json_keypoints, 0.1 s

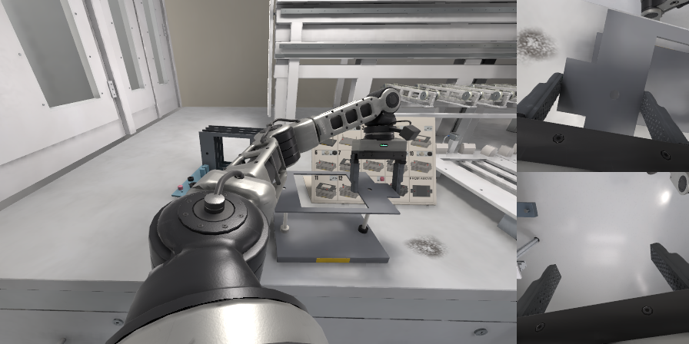R 161 -554 1023, 0 0 -100, 0 100 0, 110. L 450 457 978, -9 -35 -93, -97 26 0, 92. Base. Head 77 28. Camera 61 89 1260, 20 86 -47, 97 -23 0
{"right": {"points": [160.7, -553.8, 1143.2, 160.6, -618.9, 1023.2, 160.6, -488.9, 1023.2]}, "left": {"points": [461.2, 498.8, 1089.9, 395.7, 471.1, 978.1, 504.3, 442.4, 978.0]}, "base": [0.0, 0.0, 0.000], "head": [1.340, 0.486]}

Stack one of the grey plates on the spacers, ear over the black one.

{"right": {"points": [160.1, -554.0, 1143.2, 160.1, -619.0, 1023.2, 160.1, -489.0, 1023.2]}, "left": {"points": [465.4, 489.8, 1079.6, 404.6, 456.9, 969.0, 504.0, 432.5, 968.9]}, "base": [-0.1, 0.0, 0.000], "head": [1.338, 0.486]}
